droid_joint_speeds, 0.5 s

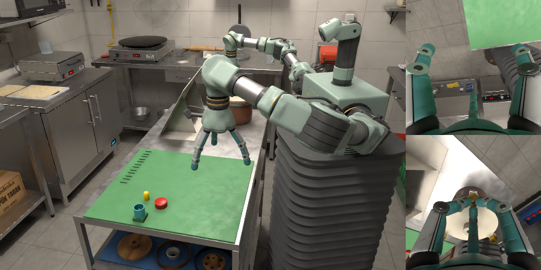R joints 34 102 -33 69 -120 117 -52, 263 -733 179, 1 0 -100, -97 25 -1, 10, tips 0 -13 146, 11 7 146, -11 6 146. L joints 120 41 -96 91 -113 129 -84, 491 235 303, 0 0 -100, 0 -100 0, 142, tips 0 82 147, 71 -41 147, -71 -41 147. Torso joints 378. Base. Camera 616 1015 779, -9 -88 -46, -99 12 -3

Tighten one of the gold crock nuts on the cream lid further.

[-0.07, 0.01, 0.10, -0.02, -0.02, 0.06, -0.04, 0.69, 0.000, -0.034, 0.001, 0.029, 0.014, -0.001, -0.027, 0.015, 0.000, 0.00, 0.00, 0.00, 0.00, 0.00, 0.00, 0.00, 0.00, 0.000, 0.000, 0.000, 0.000, 0.000, 0.000, 0.000, 0.000, 0.000, 0.000, 0.000, 0.000, 0.000]
